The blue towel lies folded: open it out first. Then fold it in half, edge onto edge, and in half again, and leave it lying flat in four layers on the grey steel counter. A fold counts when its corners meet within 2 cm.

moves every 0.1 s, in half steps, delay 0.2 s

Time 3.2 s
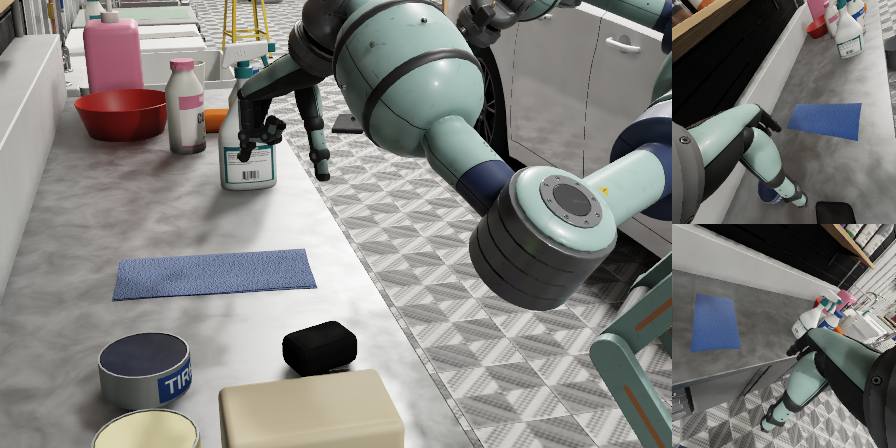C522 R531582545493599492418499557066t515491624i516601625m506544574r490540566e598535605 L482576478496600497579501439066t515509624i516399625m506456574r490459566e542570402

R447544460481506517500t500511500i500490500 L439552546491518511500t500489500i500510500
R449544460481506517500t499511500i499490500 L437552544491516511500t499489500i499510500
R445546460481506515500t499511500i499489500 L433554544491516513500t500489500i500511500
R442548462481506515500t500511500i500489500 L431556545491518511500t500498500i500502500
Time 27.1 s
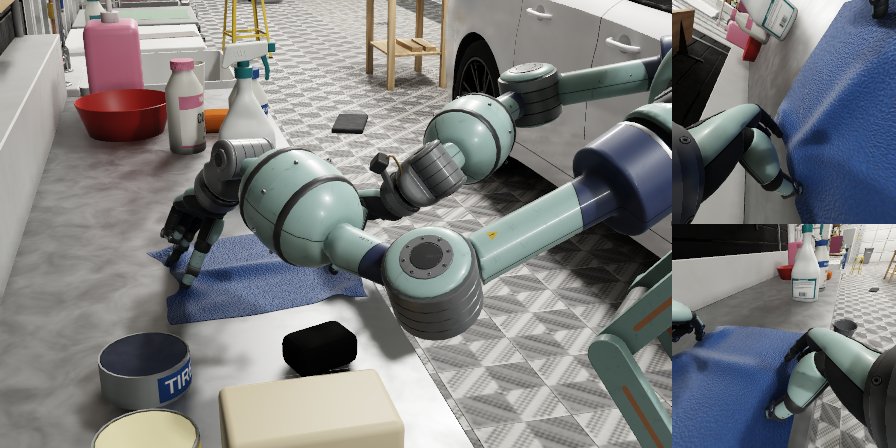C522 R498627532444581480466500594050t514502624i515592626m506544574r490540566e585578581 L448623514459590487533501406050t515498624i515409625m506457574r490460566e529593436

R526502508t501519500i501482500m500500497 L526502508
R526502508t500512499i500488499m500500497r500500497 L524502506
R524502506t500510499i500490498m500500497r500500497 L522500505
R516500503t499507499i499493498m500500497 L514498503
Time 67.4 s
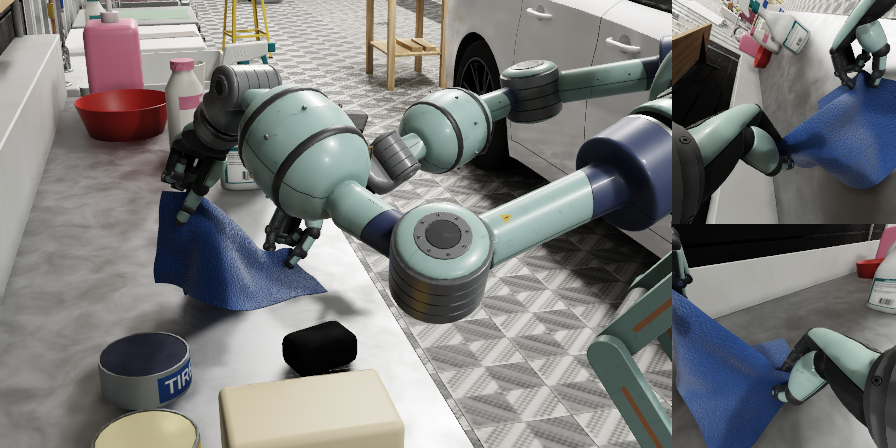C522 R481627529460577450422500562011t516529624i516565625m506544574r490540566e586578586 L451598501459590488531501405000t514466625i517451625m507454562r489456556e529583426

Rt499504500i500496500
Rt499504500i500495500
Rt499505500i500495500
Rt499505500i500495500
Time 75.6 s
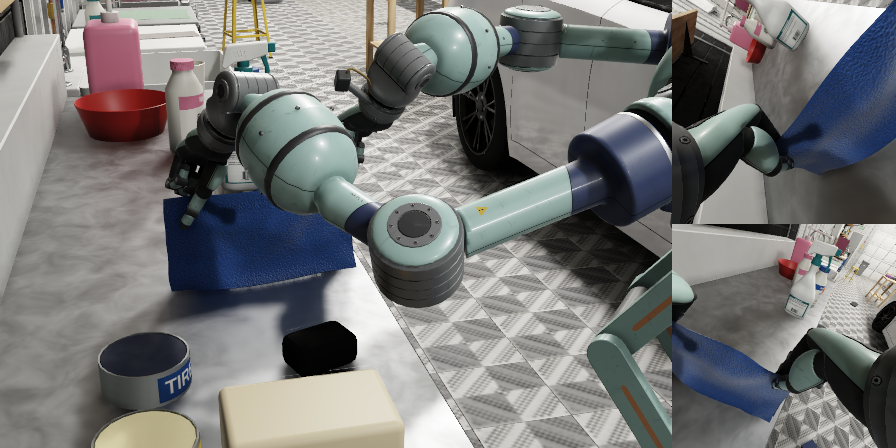C522 R499602538480597486465506593000t519538626i521552626m506545563r490543556e581554575 L449606518462591481535494406000t514466625i517452625m507454562r489456556e524585443

R482532557494500500500 L482522557494500500500t503473489i505525486
R482536555494500500500 L482526555496500500500t502481493i503519491
R485536551494500498500 L485528549496500500500t502484495i503516493
R485536545 L487530545496500498500t502485495i503515493
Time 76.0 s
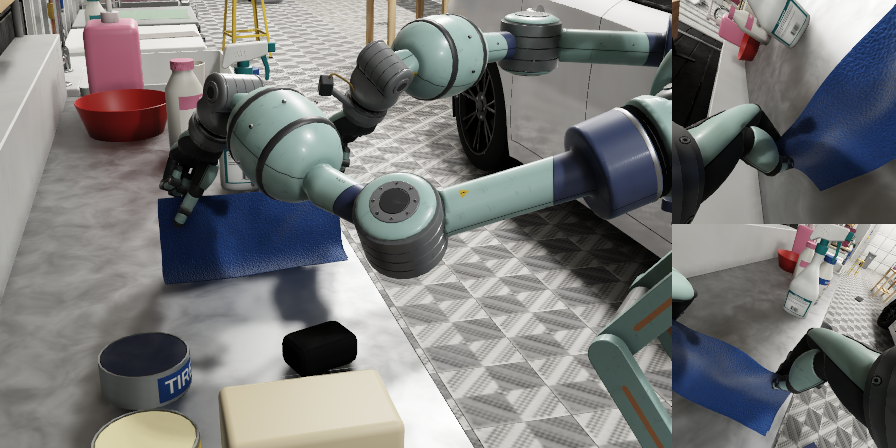C522 R495608549481596482465510593000t519538626i521552626m506545562r490543556e582557580 L444610529463590477535490407000t514465625i517451625m507454562r489456556e522584455

R487536543496500500500 L489528541496500498500t502483495i503517493
R489536543496502500500 L491528540496500500500i503517493
R489536543496502498500 L489526539496500500500t502485495i503516493
R489538539496500498500 L491528540
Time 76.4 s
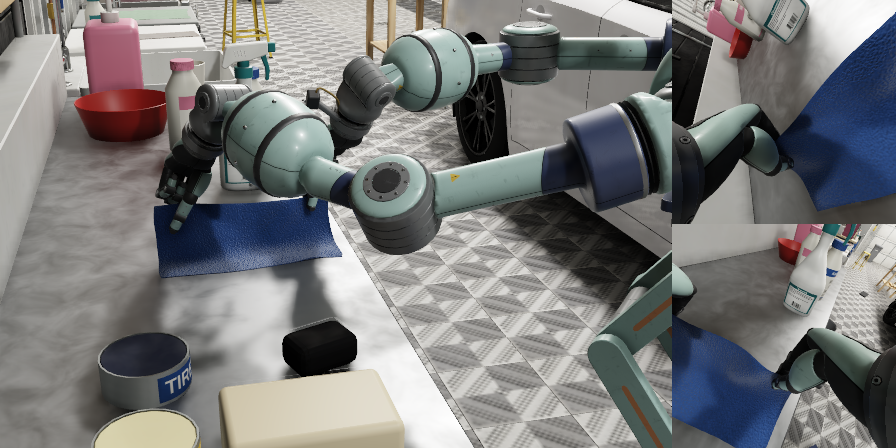C522 R492616559482596479465514593000t519538626i521552626m506545562r490543556e584561584 L441617539465590474535486407000t514465625i517451625m507454562r489456556e521583468

R492532534496500500500 L496524532498500500500t502483494i503517492
R499520520 L503514516498500500500t502485495i503516493
L506500502
Li503516493
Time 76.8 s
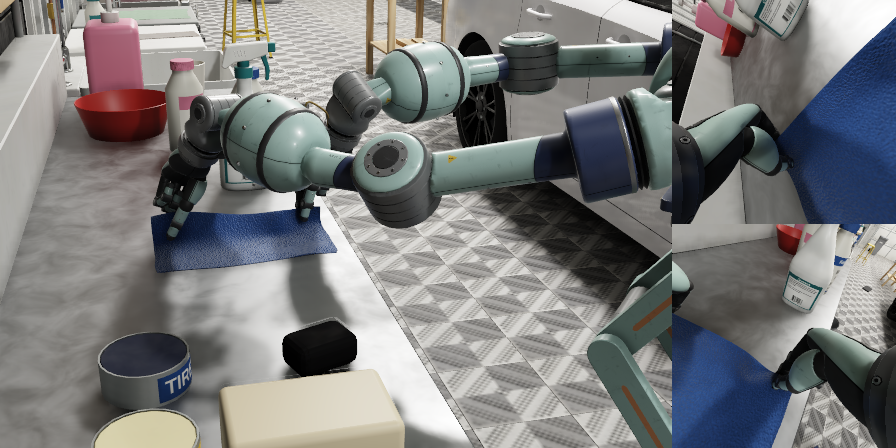C522 R489624567483596476466517592000t519538626i521552626m506545562r490543556e584566586 L438623548466590471535484408000t514465625i517450625m507454562r489456556e523580482

hold
hold
hold
L510498497
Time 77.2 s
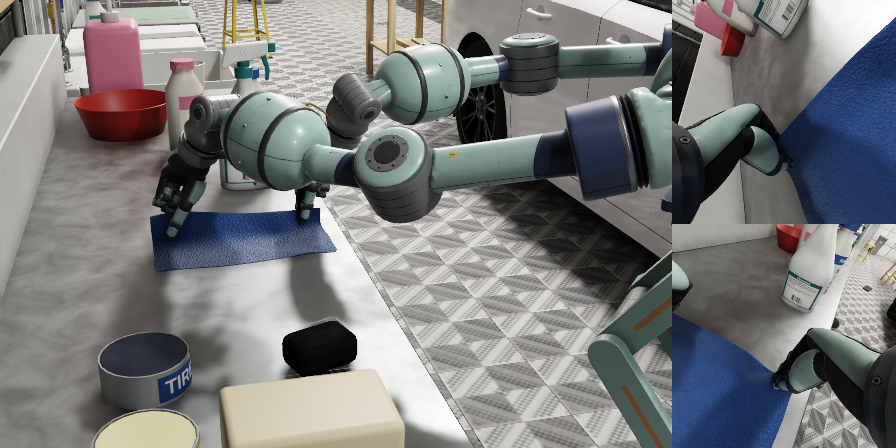C522 R489624567483596476466517592000t519538626i521552626m506545562r490543556e584566586 L437623548466589471535484408000t514465625i517450625m507454562r489456556e523579484

R504496498 L510498497
L510496497
hold
hold
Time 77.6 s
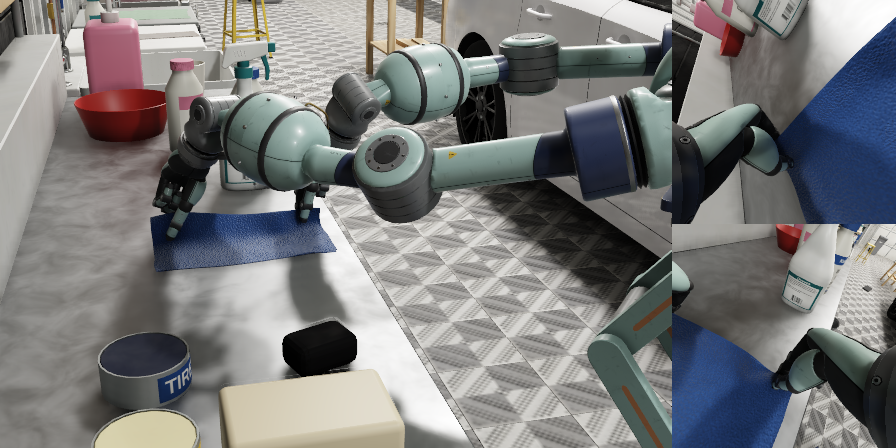C522 R488624567483596476466517592000t519538626i521552626m506545562r490543556e584566586 L437623548466589471535484408000t514465625i517450625m507454562r489456556e523579484

hold
R504498506t497516494i498486494m500500501r500500501 L508496501504500502500t502487496i502513495m500501501r501501501
R501496512t496504497i497497498m500499505r500498504 L505494508508500503500t501497498i500500499m500501505r501502504
R499494518t497490498i497513500m500499506r500500506 L503492512512500505500t501508500i499485501m500501507r500502506
R497492522502500500500t498485499i498517499m500498508r500498508 L503490514514500505500t501511500i498476502m499501510r500503508
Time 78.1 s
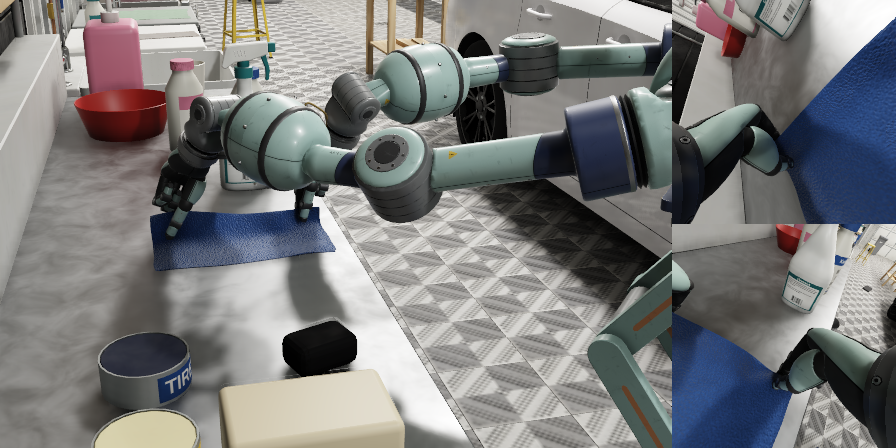C522 R488624568483596476466517592000t517538626i518553626m506545563r490543556e584566586 L437623549465590473535485407000t514465625i517450625m507455563r490457556e523580484

R497488522506500502500t498484499i498518499r500498507 L501488514516500505500t501512500i498476500r500502507
R499482520508500503500t499491500i498509499m500499504r500498504 L501480516516500507500t500507500i499489499m500500502
R501468514510500505500t500497500m500500502r500499502 L505466510512500505500i500499499m500500502
R504454506514498505500m500501502 L508452505506500502500
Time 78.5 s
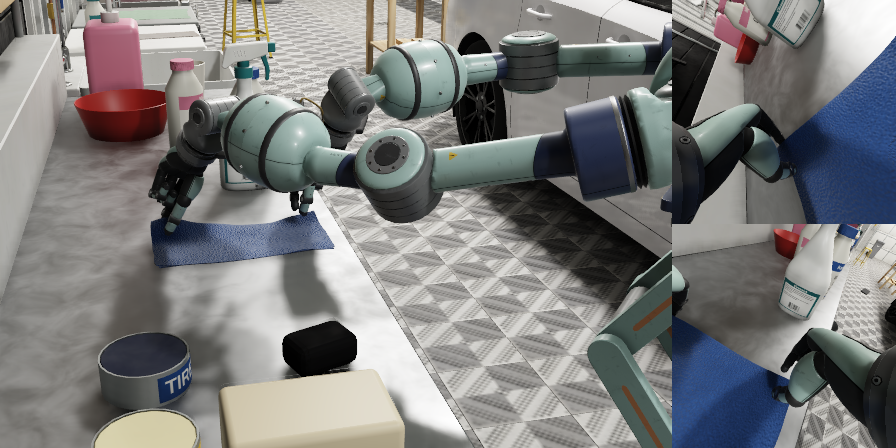C522 R486621573482596479466514593019t514523624i515571625m506543572r490540565e584565586 L435621554461591483535497406020t515477624i515427626m506456573r490460565e524580485

R504444502518498507500 L508442501504496500500
R506446500518496507500 L510446501506492500500
R510458503512490503500 L512460499508480499500
R512472503506484498500 L512478499510470497500
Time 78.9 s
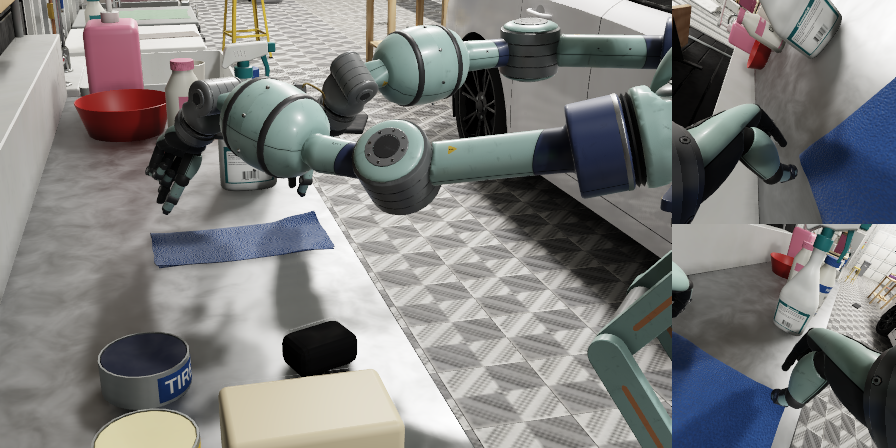C522 R485611575478597490464501593019t515523624i515571625m507543573r490540566e585559587 L435611556461591486538502407019t515477624i515429626m506456574r490460566e523577485

R514480505502480498500 L514486501512464495500
R520482507502480498500 L518488501510464495500
R524482506502482496500 L520488499510464497500
R526482504502482496500 L522488495510464497500
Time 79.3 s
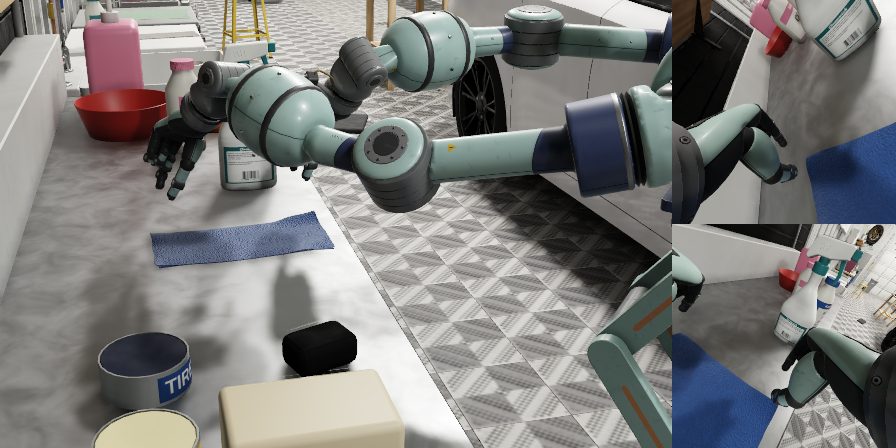C522 R487607576480598491453499588019t515523624i515571625m507543574r490540566e586556591 L436608557467593484557506418019t515477624i515429626m506456574r490460566e523577485

R530484504502482498500 L524490494510464495500e506488526
R532486506502482498500 L524490496512464495500
R536488508502480496500 L526488496512464495500
R540486509502480496500 L530492494510464495500
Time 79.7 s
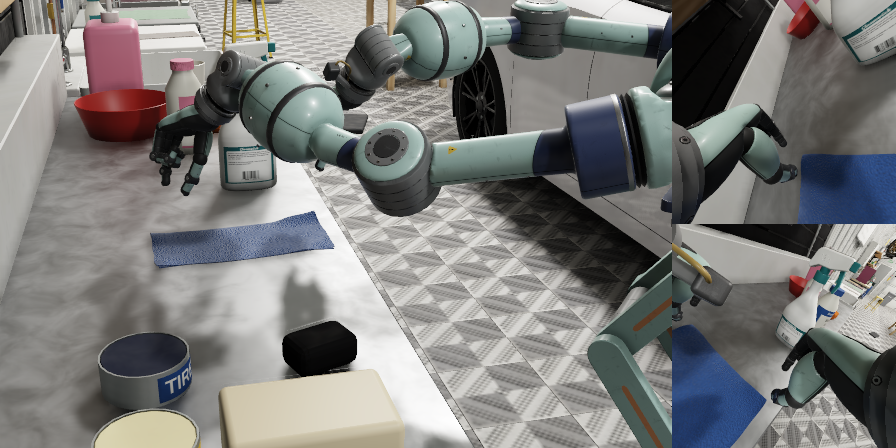C522 R493604578483598490441498580019t515523624i515571625m507543574r490540566e592553601 L440606557476596484579509439019t515477624i515429626m506456574r490460566e523578485

R544488507502482498500 L534492494510464495500
R548488507502482498500 L537492492510464495500
R552490507504482496500 L537494490510464495500
R554490508504482496500 L539496491510464495500
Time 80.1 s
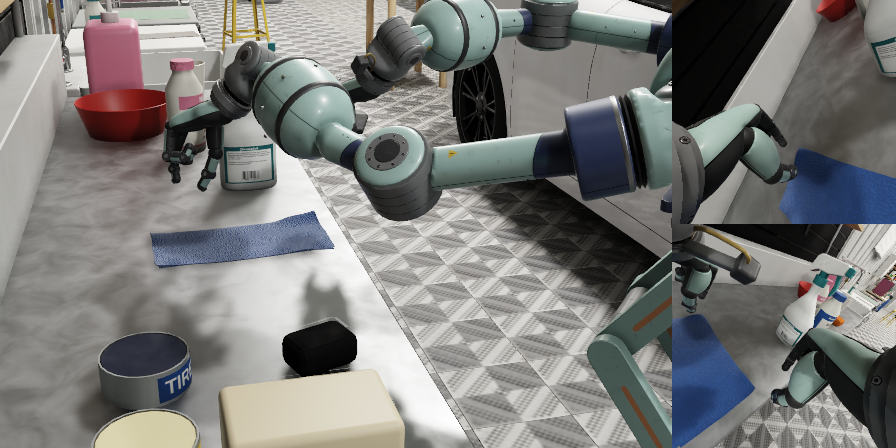C522 R502601580487599490430498571019t515523624i515571625m507543574r490540566e598551611 L446604556484598486592510463019t515477624i515429626m506456574r490460566e524580485

R556492508502480496500 L543496491510464495500
R560492508502480496500 L545494489510464495500
R564494508502482496500 L547496487510466495500
R568494509502482496500 L551496487510466495500
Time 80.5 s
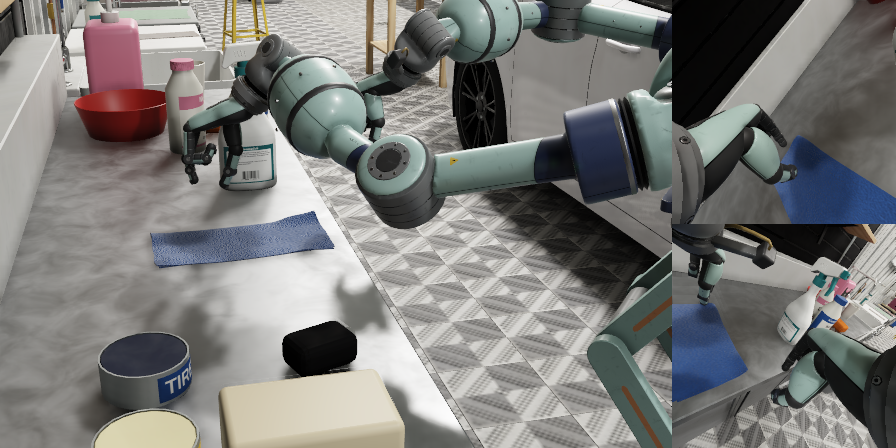C522 R513600582490599491420498560019t515523624i515571625m507543574r490540566e607549620 L455604554491599490599508490019t515477624i515429626m506456574r490460566e525583485

R572496509502482496500 L553496486510464495500
R576496509502482496500 L557498484510464495500e509508517
R578498507502482496500 L559498484510464495500e509510515
R576498507502482496500 L557498484510466495500e509510517
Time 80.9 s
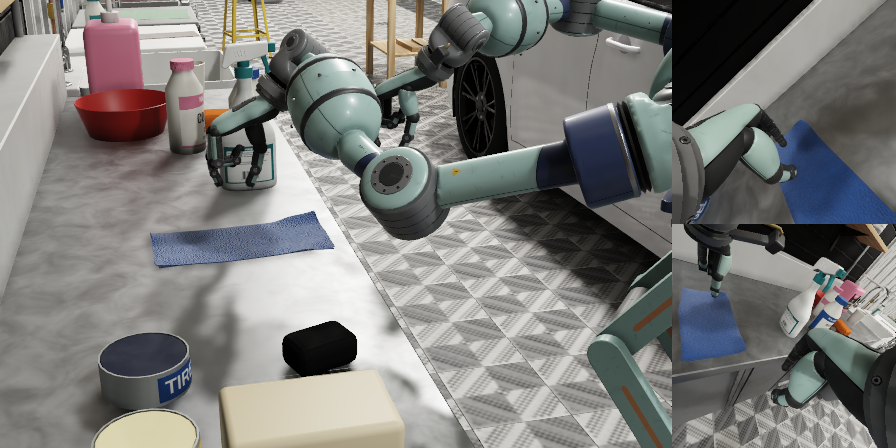C522 R528599584494599492413499549019t515523624i515571625m507543574r490540566e618549629 L466604552496600497599504516019t515477624i515429626m506456574r490460566e526587485

R550498503502488498500 L539500489506480496500
R518496501
R502500498
hold
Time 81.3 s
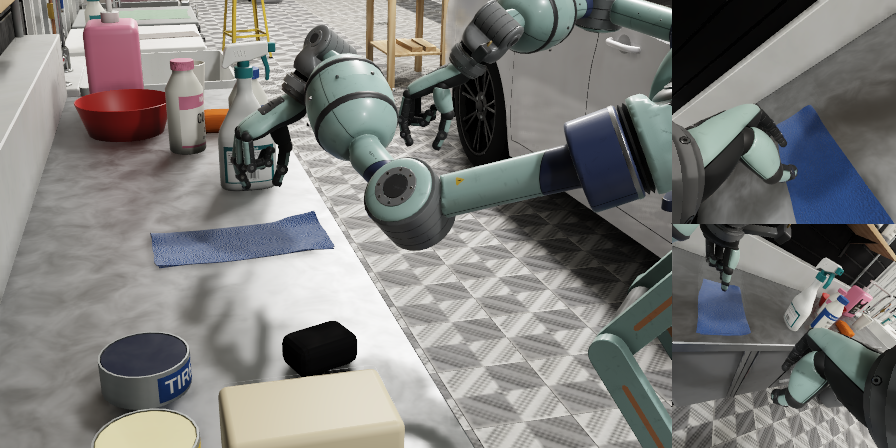C522 R539599585495600493409499541019t515523624i515571625m507543574r490540566e627548634 L474603550499600501595501531019t515477624i515429626m506456574r490460566e527590485

hold
hold
L506496498
R504498496 L506496498
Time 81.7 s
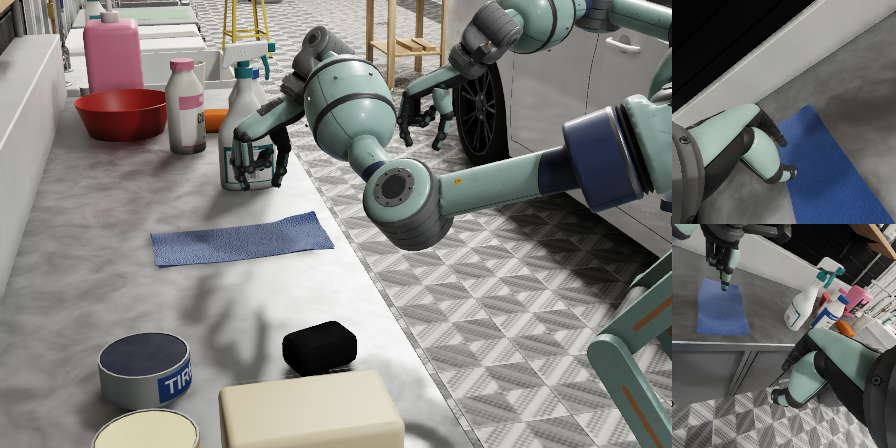C522 R538599585496600492409499542019t515523624i515571625m507543574r490540566e627548634 L473604550499600501595500531019t515477624i515429626m506456574r490460566e527590485

hold
L502498498500498500500
hold
L504498498500500500500
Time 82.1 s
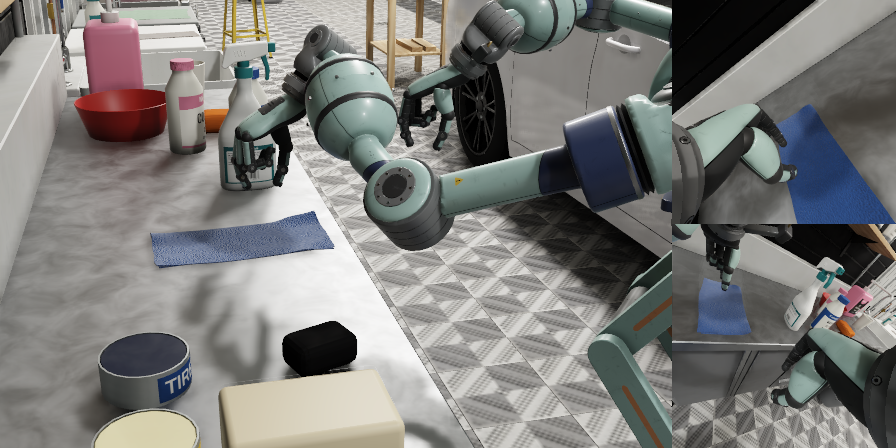C522 R539599585496600492409499542019t515523624i515571625m507543574r490540566e627548634 L473603550499600501595500531019t515477624i515429626m506456574r490460566e527590485

L490514499504502502500t500503500i500497500
L464544502510506503500t500506500i500494500
L458570499512506503500t500509500i500491500
L474580498510506503500t500511500i500489500
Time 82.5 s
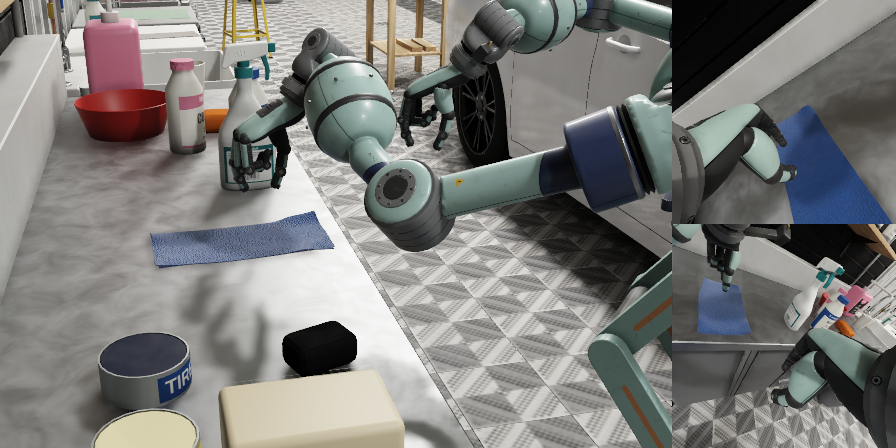C522 R539599585496600492409499542019t515523624i515571625m507543574r490540566e627548634 L470608550498600504595500530023t515480624i516427626m506456575r490460566e527591484

L492570499508504503500t500512500i500489500
L502552498t500512500i500489500
L504534498t500509500i500492500
L504524498
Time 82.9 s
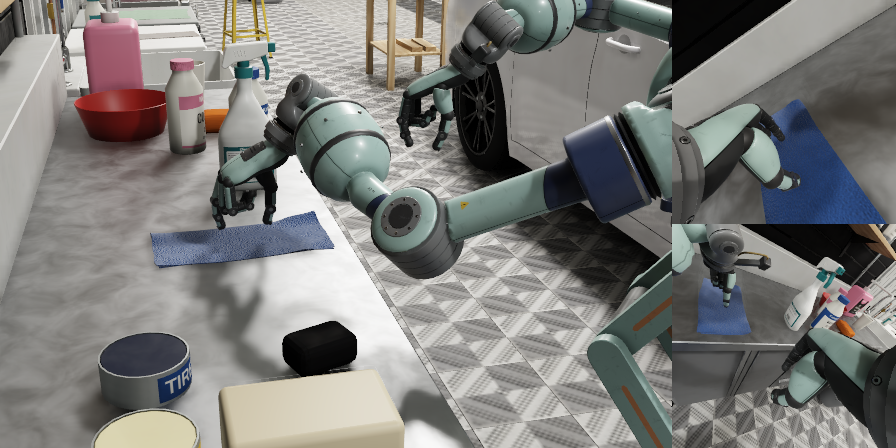C522 R539599585496600492409499542019t515523624i515571625m507543574r490540566e627548634 L466622551497599510596500528043t515493625i515413626m506456575r490460566e530599481

L502512498500500502500
L502504498
hold
hold
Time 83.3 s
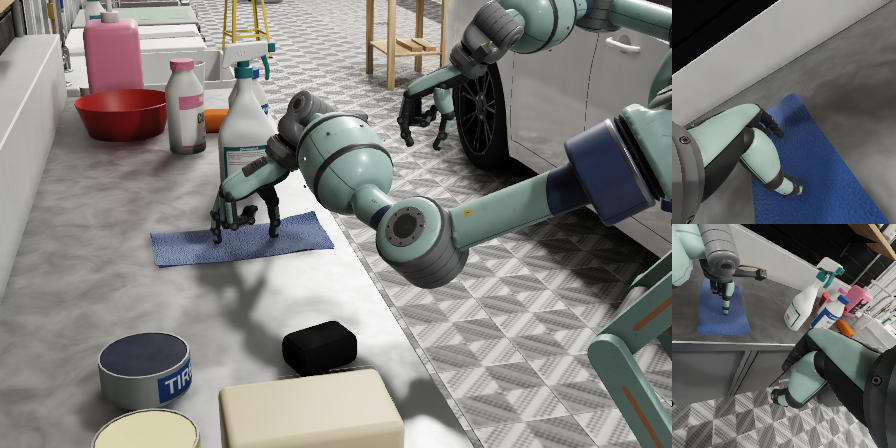C522 R539599585496600492409499542019t515523624i515571625m507543574r490540566e627548634 L466626551497599510596501528051t515499624i515409626m506456575r490460566e531600480

Lt500497500i499502500
Lt500495500i500503500
hold
Lt500495500i500503500
Lt500495500i500503500
Lt500495500i500503500
Lt500495500i500503500
Lt500495500i500503500
Li500503500
Lt500496500i500504500
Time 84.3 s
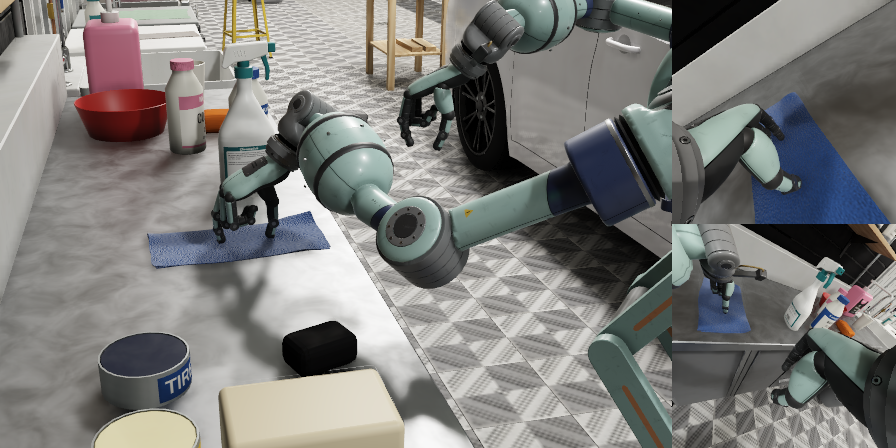C522 R539599585496600492409499542019t515523624i515571625m507543574r490540566e627548634 L466626551497599510596500528039t515490624i515417626m506456575r490460566e531600480

Lt500496500
Lt500496500i500504499
Lt500496500i500505499
Lt500496500i500505500
Lt500496500i500505500
Lt500496500i500504500
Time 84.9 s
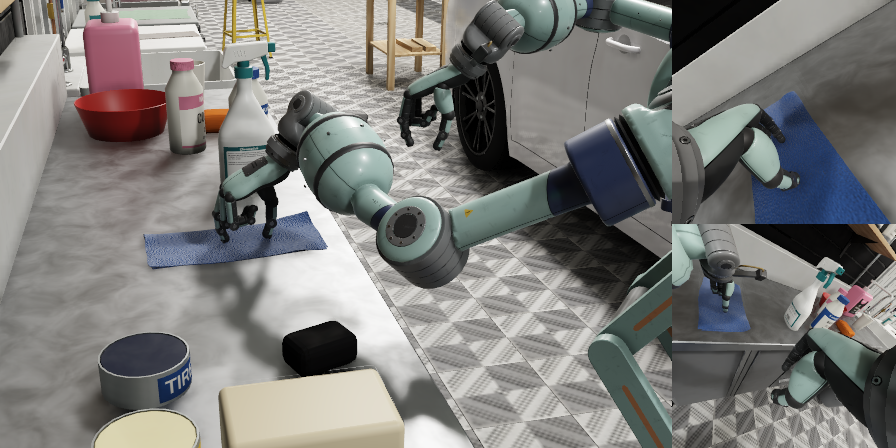C522 R539599585496600492409499542019t515523624i515571625m507543574r490540566e627548634 L466626551497599510596500528032t515487624i515422625m506456575r490460566e531600480

Lt500496500i500505500
Lt500496500
Lt500496500i500504500
Lt500495500i499504500
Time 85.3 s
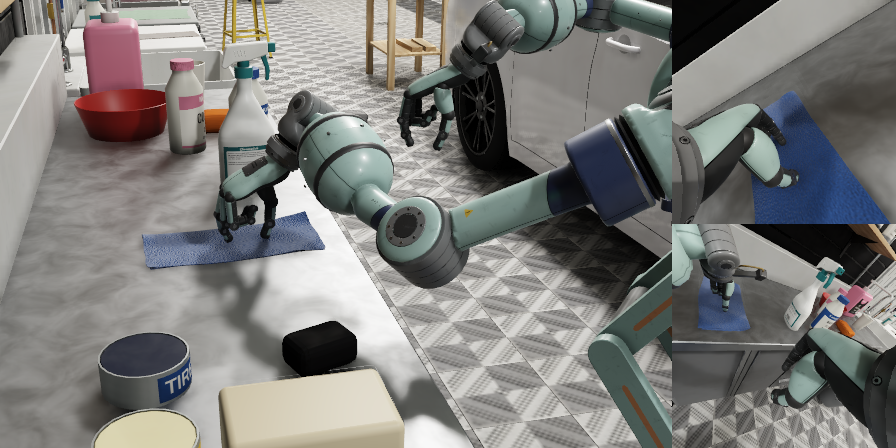C522 R539599585496600492409499542019t515523624i515571625m507543574r490540566e627548634 L466626551497599510596500528026t515483624i515428625m506456575r490460566e531600480

Li499504500
Lt500495500i500504500
Lt500495500i500505500
Li500505500
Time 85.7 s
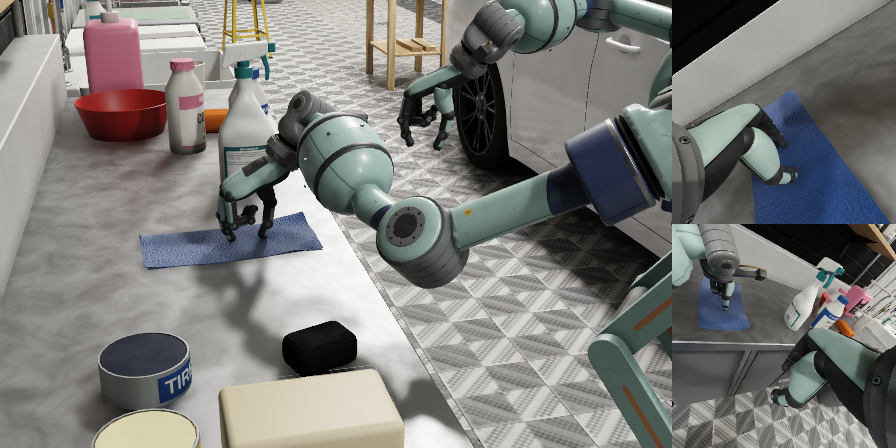C522 R539599585496600492409499542019t515523624i515571625m507543574r490540566e627548634 L466626551497599510596500528020t515480624i515432625m506456574r490460566e531600480

Lt500495500i500505500
Lt500495500i501506500
Lt500495500i501506500
Lt500495500i501506500
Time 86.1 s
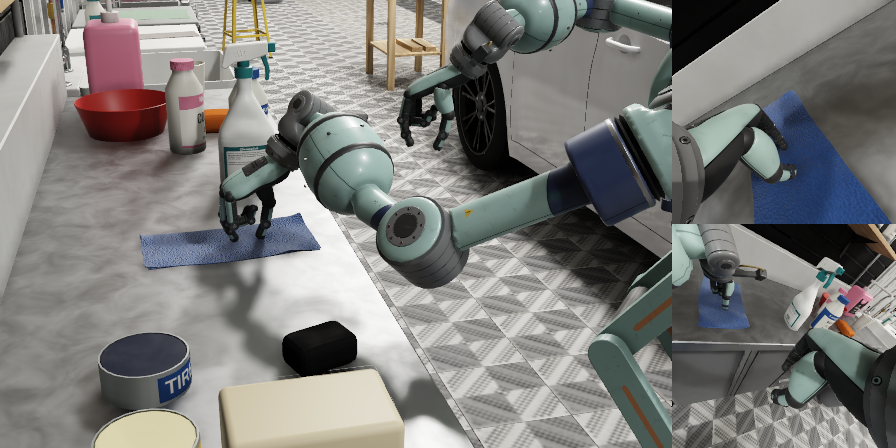C522 R539599585496600492409499542019t515523624i515571625m507543574r490540566e627548634 L466626551497599510596501528014t515476625i515437626m506456574r490460566e531600480

Lt500494500i501506500
Lt500494500i501506500
Lt500494500i501506500
Lt500494500i501507499
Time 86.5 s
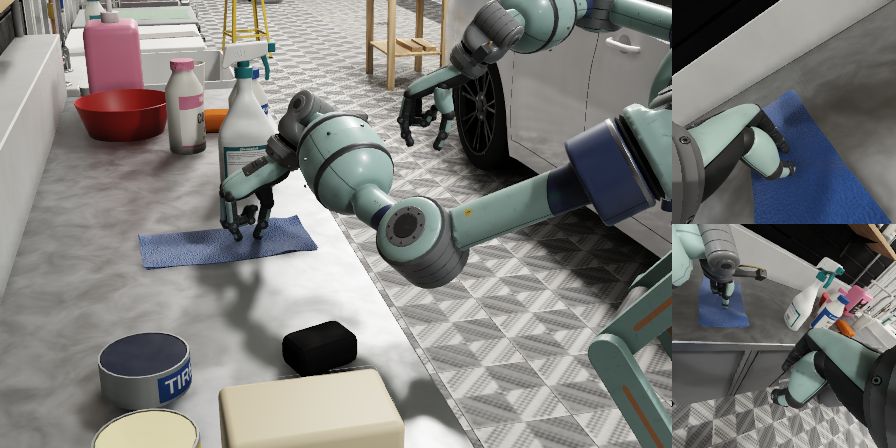C522 R539599585496600492409499542019t515523624i515571625m507543574r490540566e627548634 L466626551497599510596501528006t515471625i516443626m506456575r490460566e531600480

Lt500493499i501507498
Lt499493499
Lt500494499i500503499
Lt500495500
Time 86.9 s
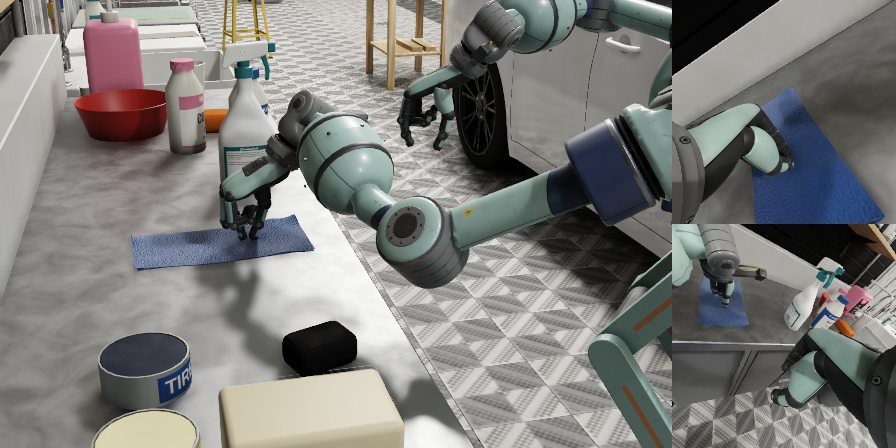C522 R539599585496600492409499542019t515523624i515571625m507543574r490540566e627548634 L466626551497599510596501528000t515464625i518451625m506456575r490460566e531600480

Lt500495500
Lt500494500
Lt500492499
Lt500492499
